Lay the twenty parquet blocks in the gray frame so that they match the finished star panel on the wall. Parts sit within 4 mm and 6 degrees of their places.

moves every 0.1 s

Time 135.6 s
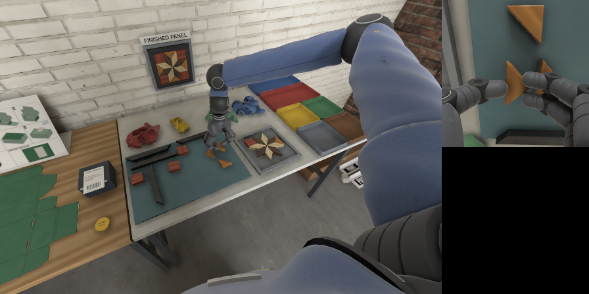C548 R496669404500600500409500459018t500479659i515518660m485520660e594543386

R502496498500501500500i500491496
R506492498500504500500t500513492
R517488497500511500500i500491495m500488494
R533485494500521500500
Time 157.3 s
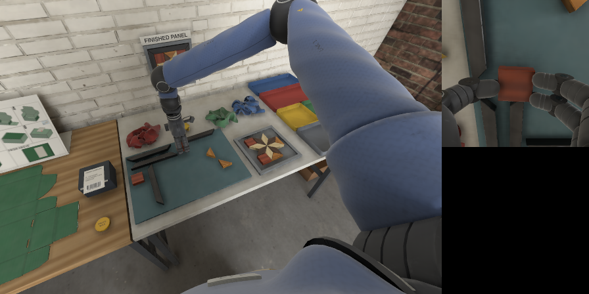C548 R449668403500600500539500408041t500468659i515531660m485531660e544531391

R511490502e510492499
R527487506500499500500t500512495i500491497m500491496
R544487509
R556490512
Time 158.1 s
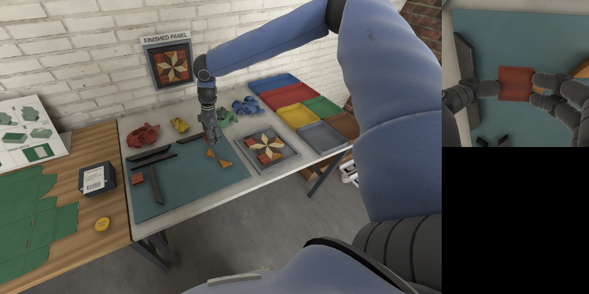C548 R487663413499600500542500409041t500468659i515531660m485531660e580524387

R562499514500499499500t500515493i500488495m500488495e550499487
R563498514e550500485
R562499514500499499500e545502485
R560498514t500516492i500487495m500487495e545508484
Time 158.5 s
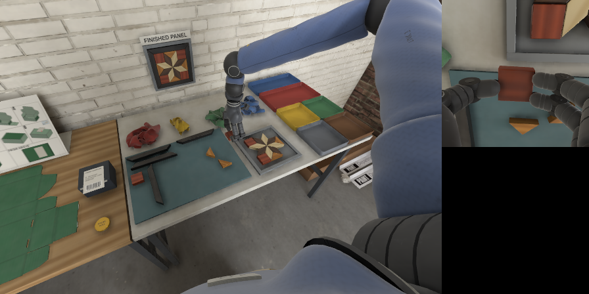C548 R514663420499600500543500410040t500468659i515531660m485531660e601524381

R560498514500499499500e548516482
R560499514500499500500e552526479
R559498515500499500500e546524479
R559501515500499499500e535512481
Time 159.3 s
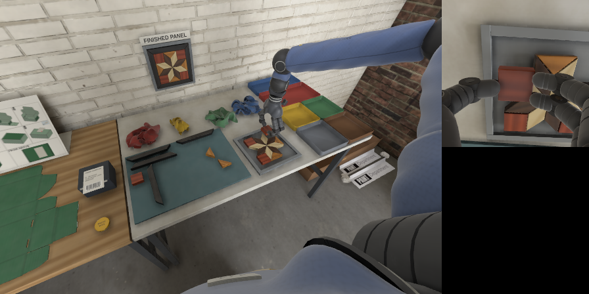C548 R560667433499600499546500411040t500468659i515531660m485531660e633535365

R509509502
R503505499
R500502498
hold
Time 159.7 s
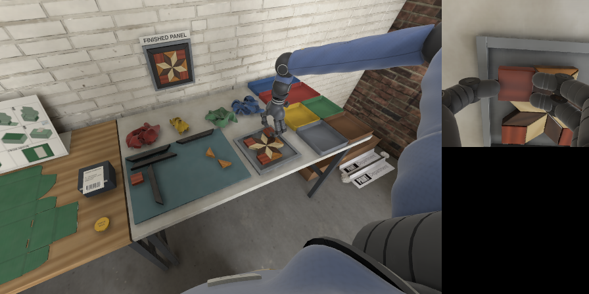C548 R563670433500600500546500411040t500468659i515531660m485531660e634536365

hold
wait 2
R499502498
R499506498e499510502
R499508498e501514501
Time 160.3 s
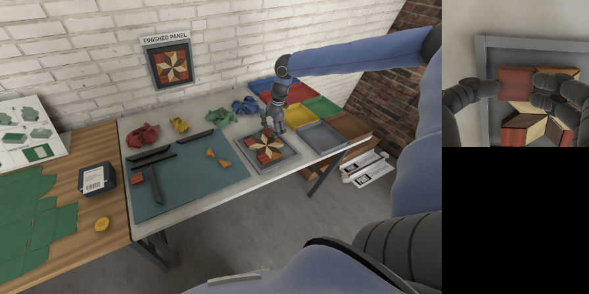C548 R563672433500600500546500411040t500468659i515531660m485531660e634538365

R499506498e499513502
R499504497e500509501
R499501498
R499500497
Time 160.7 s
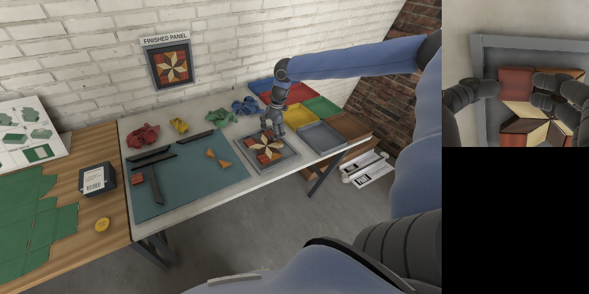C548 R563675433500600500546500411040t500468659i515531660m485531660e634542365

hold
R500499498
hold
hold
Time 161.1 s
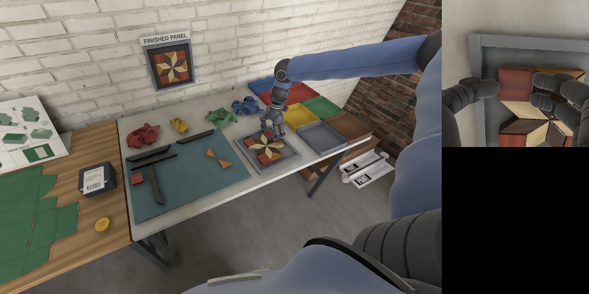C548 R563676432500600500546500411040t500468659i515531660m485531660e634542365

hold
Rt500509497i500493498m500493498
Rt500499500i500499500m500499500
Rt500498500i500502500m500502500
R499498499t500497500i500503500m500503500
Rt500495500i500504501m500504500
Rt500497500i500502500
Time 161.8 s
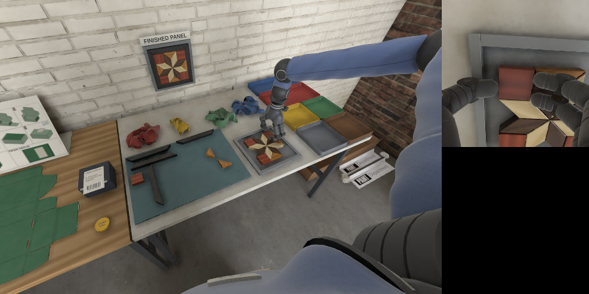C548 R563676432500600500546500411045t500465660i515533660m485533661e634542365

Ri500501500
Rt500500499
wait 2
R499488498
R499478498
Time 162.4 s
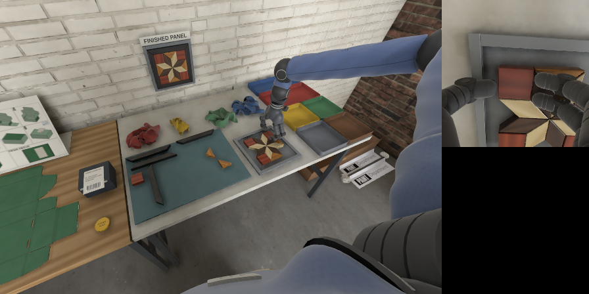C548 R563674432500600500546500411048t500464659i515534660m485535661e635541365

R495472496500501500500
R490473492500503500500t500504500i500496500m500496500
R477480482500508500500t500511500i500489500m500489500
R463490470499513499500t500503499i500498499m500497499e489497508
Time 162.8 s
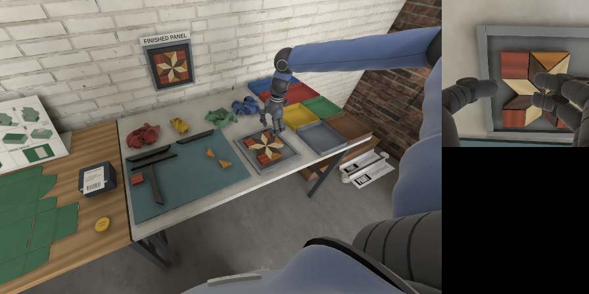C548 R558664428499600500540501408041t500467659i515531661m485531661e636538364

R454496463499516499500t500504500i500497500m500497500e485498511
R450497461500517500500t500503500i500496500m500495500e481501513
R448498458500518500500t500504500i500495500m500495500
R448499457499518500500t500503500m500495500
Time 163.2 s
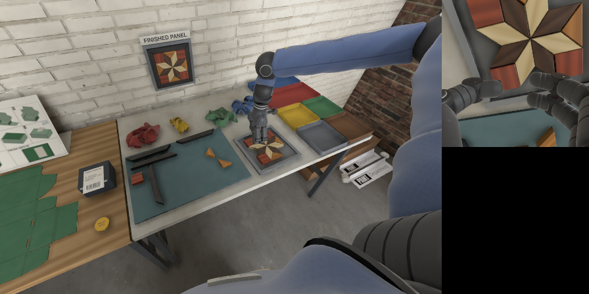C548 R537662412501600501515501401030t500473659i515526660m485525660e628537369

R448500457499518501500t500501499i500498499m500498499e474505517
R449500458499518501500t500506497i500494497m500494497e469504518
R449501458499518500500t500499500i500499500m500499500e465505520
R452504460499516500500t500503499i500496499m500496499e464508519
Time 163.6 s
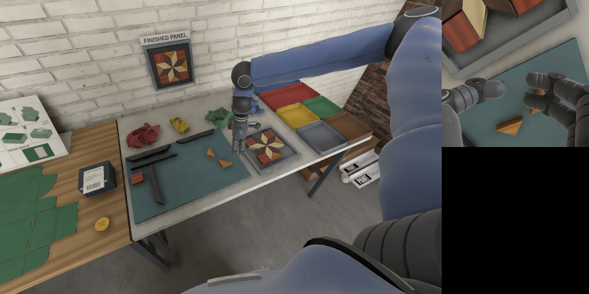C548 R515664393501600500488500401022t500476657i515521659m485521659e613539378

R460508468500513501500t500499502i500502502m500502502e468509515
R469513475500510501500i500502501m500502501
R482512486499506501500
R492511493499503501500
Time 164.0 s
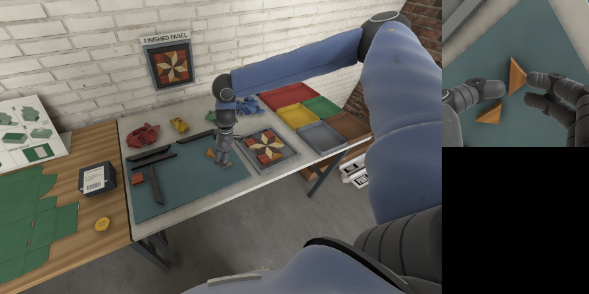C548 R502669383500600500473500404025t500475659i515523660m485523660e601542383

R498507498
R500503499500500500500
hold
hold
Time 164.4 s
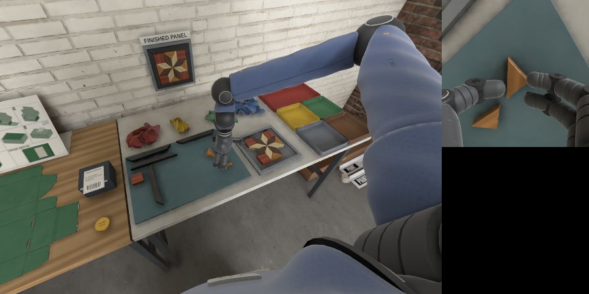C548 R502671382500600500472500404025t500475659i515523660m485523660e600544384

hold
R499504499
R500509498
R500510499
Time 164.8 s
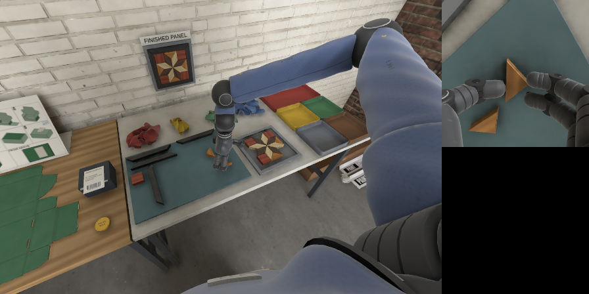C548 R502674382500600499472499404025t500475659i515523660m485523660e600546384

R500507500
R500504500
R500501499
hold
Rt500505500i500496500m500496500
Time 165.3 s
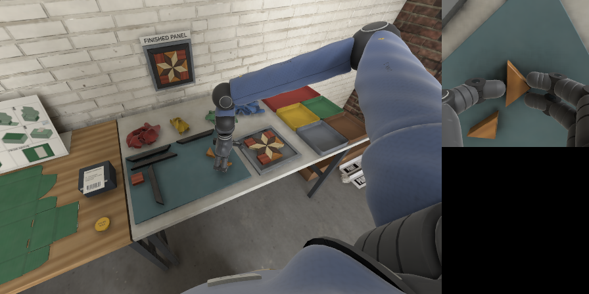C548 R502676382500600500472500404025t500475659i515523660m485523660e600547384

Ri500495500m500495500
Rt500505500i500495500m500495500
Rt500503500i500495500m500495500
Rt500499499i500500499m500499499
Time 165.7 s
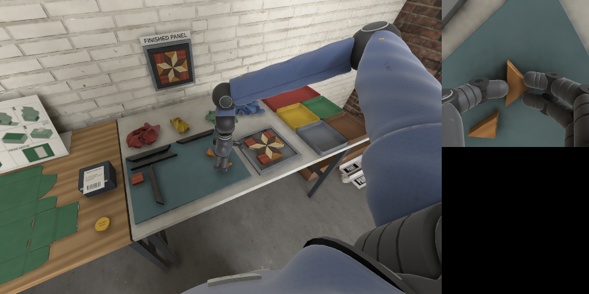C548 R502676382500600500472500404018t500479659i515519661m485520661e600547384

R499496499t500504497i500495498m500495497
R500492499t500510494i500491495m500491495
R500486499t500514492i500489494m500488494
R499484499
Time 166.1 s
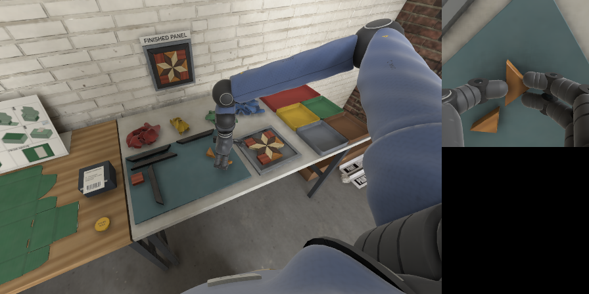C548 R502672382500600500472500404018t500479659i515519660m485519660e601546383

R499486499t500512493i500490495m500490495
R500491498t500511494i500491496m500491496
R500495498
hold
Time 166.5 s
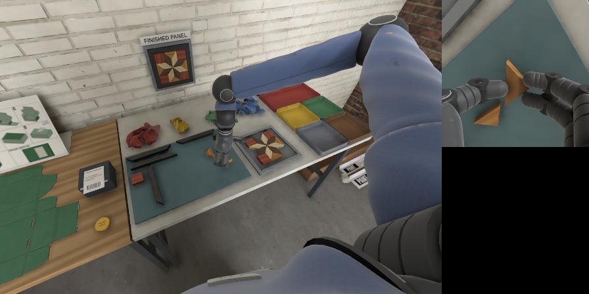C548 R502669382500600500472500404018t500479659i515519660m485519660e602544383

R499498499
hold
R500498499500499500500
R503494502500498500500e504494498
R508489507500496500500
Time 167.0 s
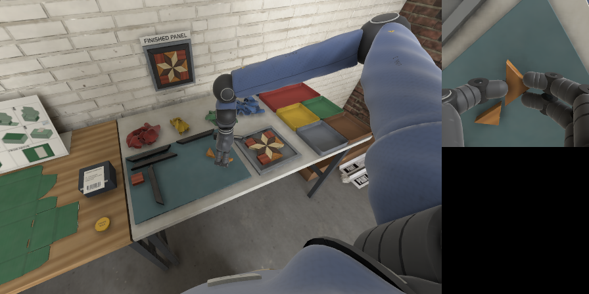C548 R503668383500600499474499403018t500479659i515519660m485519660e602543383

R520486520501490500500
R533487531500484500500
R542490540500481500500t500512493m500490496
R544494544500479500500t500513492i500490495m500489495e532493483
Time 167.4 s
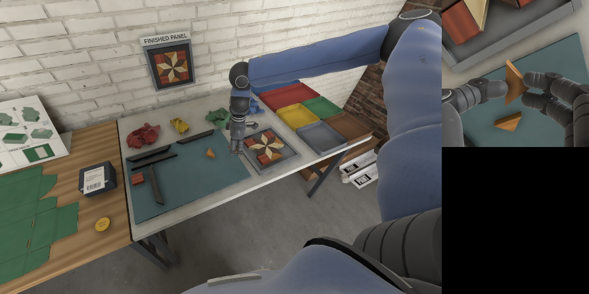C548 R518664398499600499498499400018t500479659i515519660m485519660e614539378

R546498545501478500500t500515491i500488494m500488494
R546499544501478499500m500487494
R545500543501478499500
R541502541501480500500t500516491e514498491
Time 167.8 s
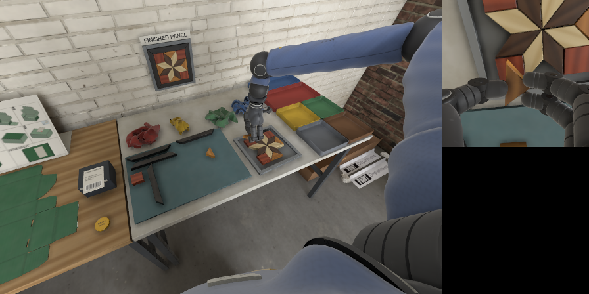C548 R538663418500600499531499405018t500479659i515519660m485519661e625537371

R535507533501483500500
R526511524501487499500
R515512513501493499500
R507509506501497499500
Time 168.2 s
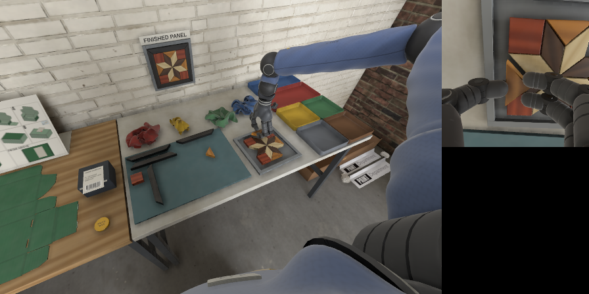C548 R547668428500600499546499411018t500479659i515519660m485519661e627538370

R502505501
R499502499501500500500
R499500499
R500499499501500500500t500514491i500489495m500488494
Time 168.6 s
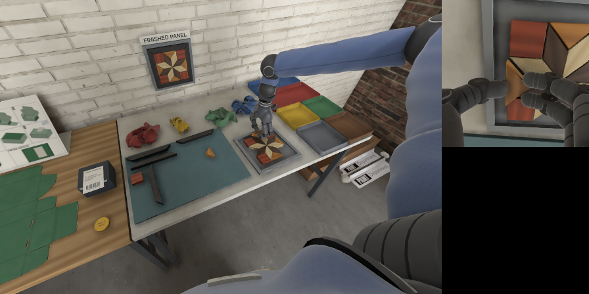C548 R548670428500600500546500411018t500479659i515519660m485519661e627539370

Rt500511493i500492496m500491495
hold
hold
R499503499
R499507499
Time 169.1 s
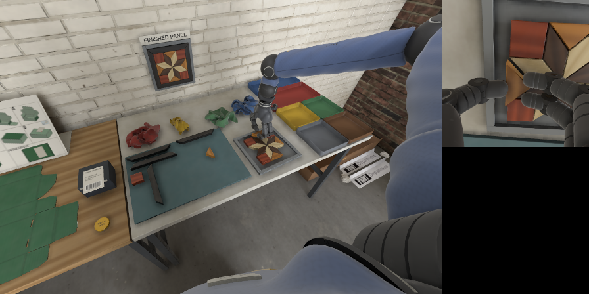C548 R548671428500600500546500411018t500479659i515519660m485519661e627539370

R499508499
R499506499
R500503498
R500501498
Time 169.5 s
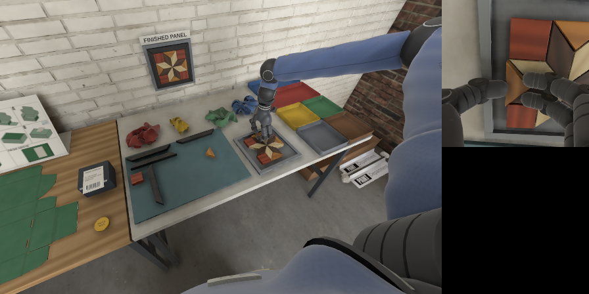C548 R548674428500600500546500411018t500479659i515519660m485519661e627541370

R500500498
R500500498
hold
hold
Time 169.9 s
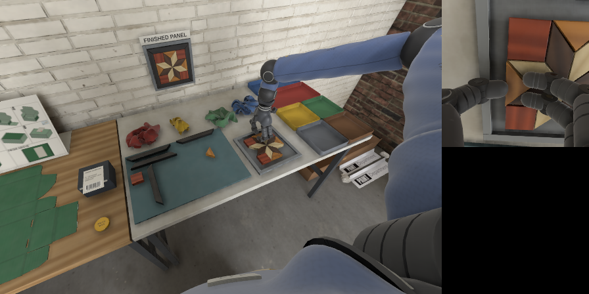C548 R548675428500600500546500411018t500479659i515519660m485519661e627541370

R499498498
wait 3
Rt500506497i500496498m500495498
Rt500501500i500499500m500499500
Rt500498500i500502500m500502500
Rt500497500i500503500m500503500
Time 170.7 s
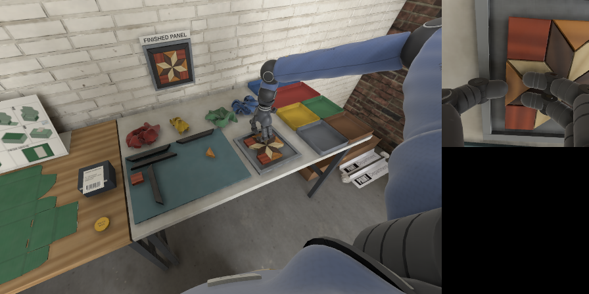C548 R548675428500600500546500411018t500478659i515519660m485519661e627541370

Rt500495500i500505500m500505500
Rt500497500
hold
Rt500500499m500501499
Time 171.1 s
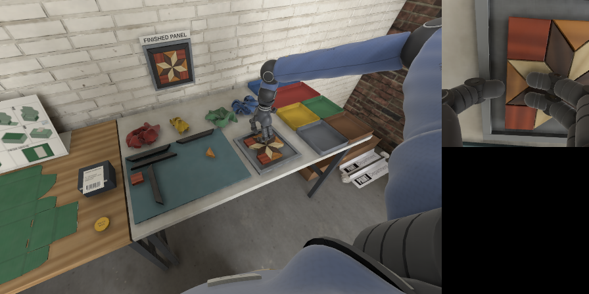C548 R548675428500600500546500411027t500475658i515524660m485524660e627541370

Rm500500499
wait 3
R500489499
R499480498
R494473496e500488499
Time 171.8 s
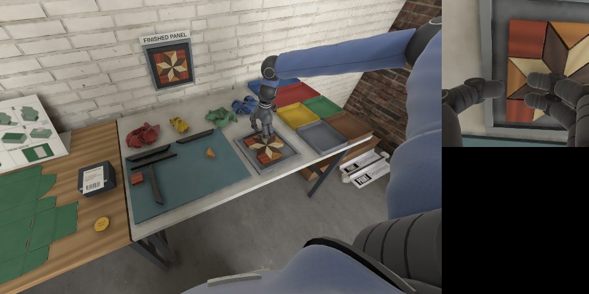C548 R548670427500600500546500411027t500475658i515524660m485524660e628540369

R487473493t500496500i500504500m500504500
R471480487t500489500i500511500m500511500
R454489481
R442495476t500493501e465497520
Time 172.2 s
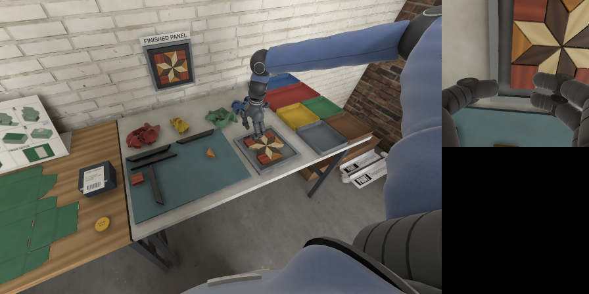C548 R533663421500600500546500411045t500465658i515533660m485533660e623536372

R438498473t500498500e459499522
R436499471e459501521
R436500469e454504521
R438500470e454504519
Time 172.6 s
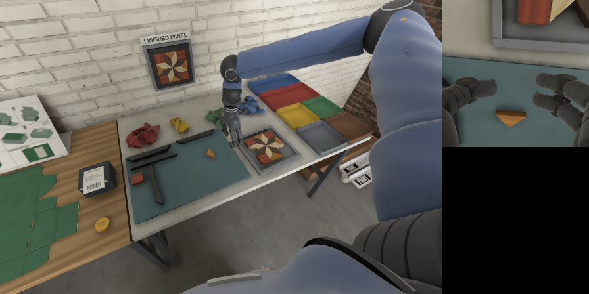C548 R506664408501600500546500411048t500464658i515535660m485535660e604535382

R438499471e453503517
R437497471e449504516
R437497470e448503514
R438498469
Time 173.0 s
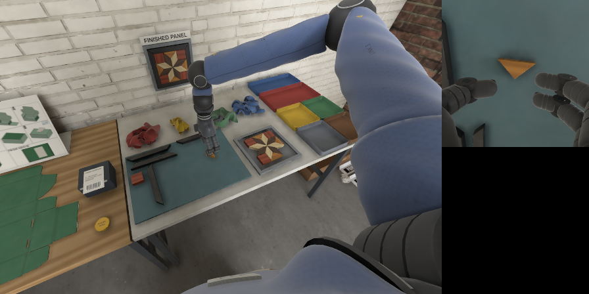C548 R478663396500600500546500411048t500464658i515535660m485535660e580535389

R440499469
R439498469
R438498469e442506505
R437498469e440502502
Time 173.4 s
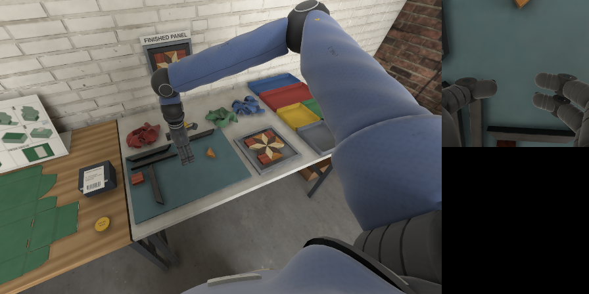C548 R452663382500600500546500411048t500464658i515535660m485535660e555538392

R438497470e440505499
R438498470e441506496
R437498471e438501492
R439501473e436490487
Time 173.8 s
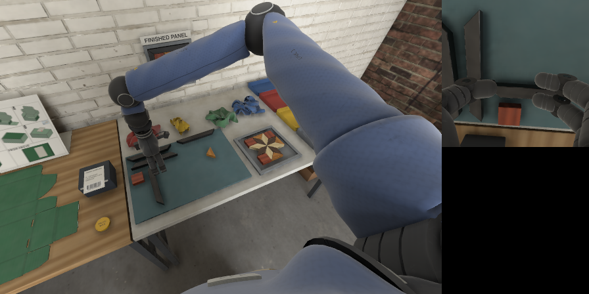C548 R425663370500600500546500411048t500464658i515535660m485535660e527538389

R443503474e440492485
R455509478e455506488
R466515483e467515491
R480515491500501501500
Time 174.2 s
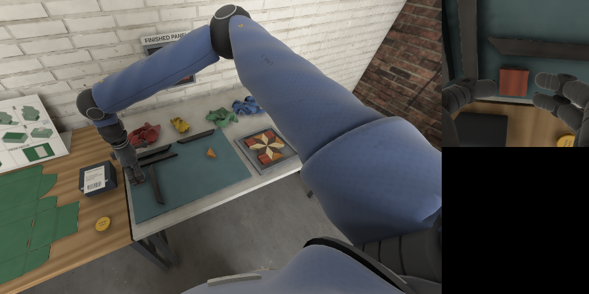C548 R408668362501600500546499411048t500464658i515535660m485535660e506539384

R490512496
R496507498
R499503498
hold
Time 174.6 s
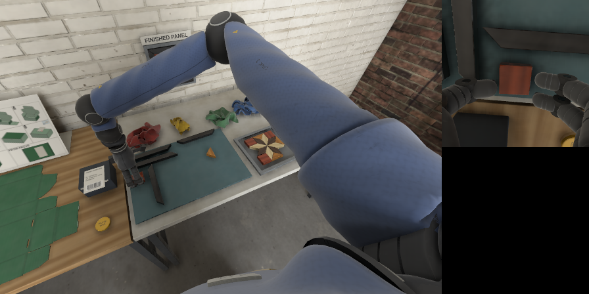C548 R406671361500600500545500411048t500464658i515535660m485535660e502542383

R500500499
hold
hold
R500504499
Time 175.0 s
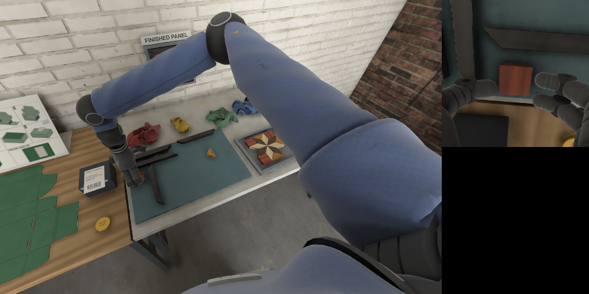C548 R406671361500600500545500411048t500464658i515535660m485535660e503542383

R500509500
R500510500
R499507499
R499504499
